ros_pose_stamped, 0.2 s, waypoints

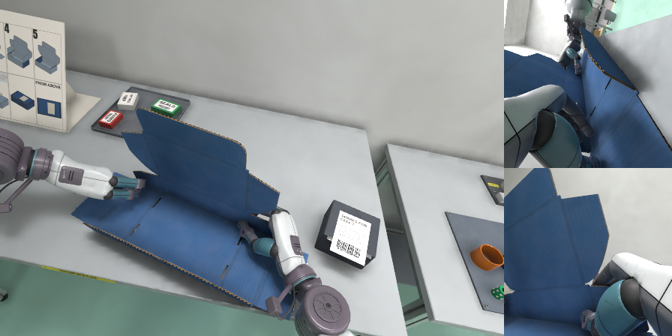R 765 -102 46, 14 83 -54, 85 18 50, 0, tips 22 52 148, 29 74 153, 7 69 150. L 703 205 31, 66 -4 -75, -16 97 -19, 33, tips 21 -31 153, 30 -85 155, 5 -85 155. Base. Camera 454 -207 599, 63 23 -74, 46 -88 13
right_pose: {position: {x: 0.7646, y: -0.1015, z: 0.0457}, orientation: {x: -0.462, y: -0.745, z: -0.446, w: 0.181}}
right_gripper: {position: 0.0000}
right_thumb: {thumb_x: 0.0223, thumb_y: 0.0524, thumb_z: 0.1482}
right_index: {index_x: 0.0289, index_y: 0.0738, index_z: 0.1528}
right_middle: {middle_x: 0.0067, middle_y: 0.0688, middle_z: 0.1502}
left_pose: {position: {x: 0.7033, y: 0.2049, z: 0.0310}, orientation: {x: -0.109, y: 0.930, z: -0.061, w: 0.345}}
left_gripper: {position: 0.0332}
left_thumb: {thumb_x: 0.0210, thumb_y: -0.0312, thumb_z: 0.1530}
left_index: {index_x: 0.0296, index_y: -0.0849, index_z: 0.1546}
left_middle: {middle_x: 0.0054, middle_y: -0.0848, middle_z: 0.1546}
base: {forward: 0.0000, left: 0.0000, turn_left: 0.000}

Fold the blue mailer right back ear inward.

right_pose: {position: {x: 0.7645, y: -0.1011, z: 0.0471}, orientation: {x: -0.464, y: -0.741, z: -0.451, w: 0.180}}
right_thumb: {thumb_x: 0.0253, thumb_y: 0.0729, thumb_z: 0.1398}
right_index: {index_x: 0.0289, index_y: 0.0519, index_z: 0.1443}
right_middle: {middle_x: 0.0066, middle_y: 0.0649, middle_z: 0.1496}
left_pose: {position: {x: 0.7034, y: 0.2048, z: 0.0303}, orientation: {x: -0.109, y: 0.930, z: -0.061, w: 0.345}}
left_gripper: {position: 0.0342}
left_thumb: {thumb_x: 0.0213, thumb_y: -0.0309, thumb_z: 0.1525}
left_index: {index_x: 0.0294, index_y: -0.0846, index_z: 0.1543}
left_middle: {middle_x: 0.0053, middle_y: -0.0857, middle_z: 0.1546}
